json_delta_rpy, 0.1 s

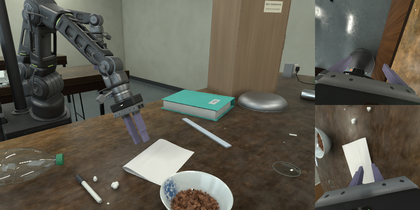R 210 -686 57, 13 -42 -90, -27 86 -44, 30. L 387 -57 200, 0 0 -100, 0 -100 0, 110. Camera -172 -1225 399, 61 72 -32, 76 -65 -1

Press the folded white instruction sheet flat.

{}
